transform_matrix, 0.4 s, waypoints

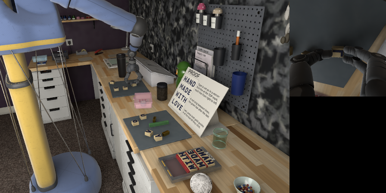R 691 87 768, 0 0 -100, 100 5 0, 28, tips 0 -26 159, 15 25 160, -15 25 160. Base. Camera -36 -1573 1460, 41 82 -41, 89 -46 -4
matrix: -0.049 0.999 -0.003 0.691 0.999 0.049 0.001 0.087 0.001 -0.003 -1.000 0.768; gripper: 0.028; thumb: 0.000 -0.026 0.159; index: 0.015 0.025 0.160; middle: -0.015 0.025 0.160
base: 0.000 0.000 0.000

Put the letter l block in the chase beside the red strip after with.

matrix: -0.049 0.999 -0.004 0.688 0.999 0.049 0.000 0.075 0.000 -0.004 -1.000 0.800; gripper: 0.014; thumb: 0.000 -0.018 0.155; index: 0.015 0.018 0.158; middle: -0.015 0.019 0.158
